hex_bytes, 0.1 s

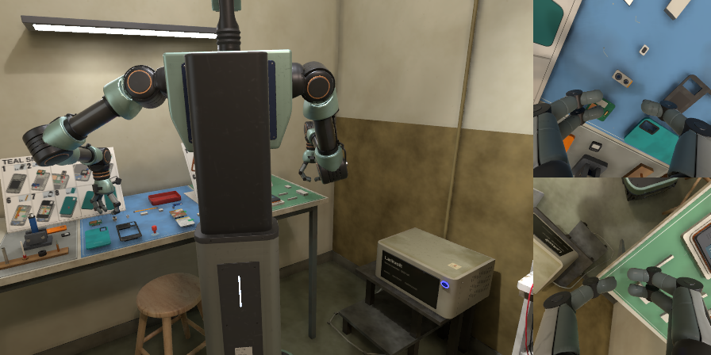R 195 416 1378, 0 100 0, -99 0 14, 13, tips 0 -15 130, 12 14 130, -12 15 131. L -649 470 1194, 0 100 0, 89 0 -46, 47, tips 0 33 130, 12 -31 131, -12 -31 131. Base. Camera 511, -1 27 96, 100 3 0

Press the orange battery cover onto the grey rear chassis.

800800800800800800E5B80080080080080080080080080076775580E7FA7FF8A4A00800800800800800800800800800800800800
